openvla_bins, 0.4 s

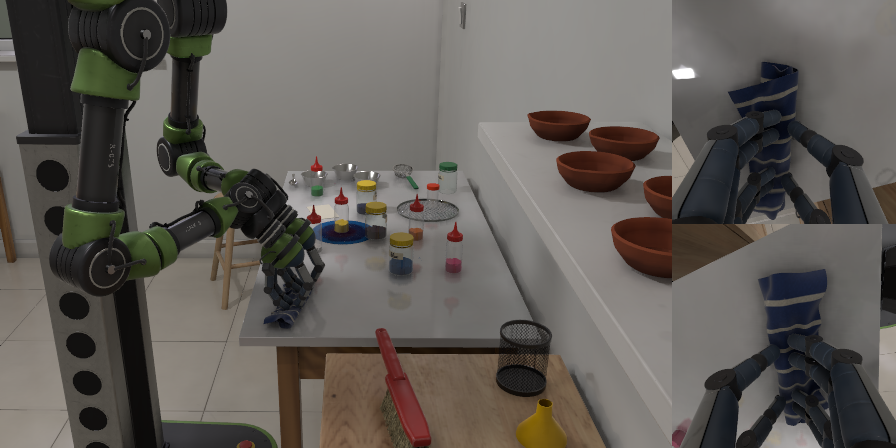R -92 163 1488, 16 91 37, -96 6 28, 8, tips 0 -13 146, 12 13 147, -12 12 147. L -71 131 1562, 16 92 37, 96 -6 -28, 8, tips 0 13 146, 12 -12 147, -12 -12 147. Base. Camera 728, -1 -93 -37

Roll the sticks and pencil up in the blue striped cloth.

132 128 128 128 128 128 18 128 128 128 128 128 128 128 128 128 133 129 127 128 128 128 18 128 128 128 128 128 128 128 128 128 128 128 128
